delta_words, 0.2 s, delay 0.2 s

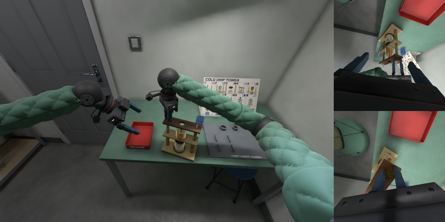R 6 439 478, 0 100 0, -40 0 92, 25. L -127 385 399, 64 75 17, -9 -15 99, 109. Base. Camera 689, 0 64 77, 100 0 0

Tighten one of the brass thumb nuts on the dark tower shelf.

R right 0 tipaway 0 open 14 L right 0 tipaway 0 B500500500
